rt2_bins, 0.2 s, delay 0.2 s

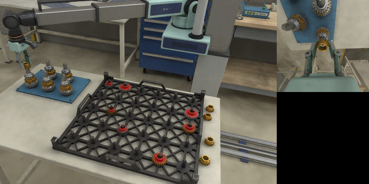R 763 682 146, 0 0 -100, 0 100 0, 40. Base. Camera -51 1482 736, 20 -77 -60, -96 -28 4

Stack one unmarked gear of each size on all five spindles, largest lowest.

0 128 128 119 128 128 128 211 128 128 128
